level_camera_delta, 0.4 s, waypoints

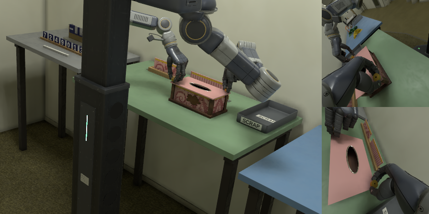R 356 653 1804, 1 100 -1, -9 1 100, 19, tips 16 32 123, 23 65 125, 7 66 125, -10 40 61, -21 40 55. L 124 653 1877, 0 100 1, -67 0 74, 19, tips 15 -30 124, 24 -64 125, 6 -65 125, -10 -40 59, -21 -40 53. Base. Camera 764, 4 39 92, 100 -10 0

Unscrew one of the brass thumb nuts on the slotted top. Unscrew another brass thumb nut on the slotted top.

R501500501500420501486t500512496i499494499m500495498r500500497l500500498 L500501500500420500485t500491498i499503499m500505499r500499497l500498498 B500500500
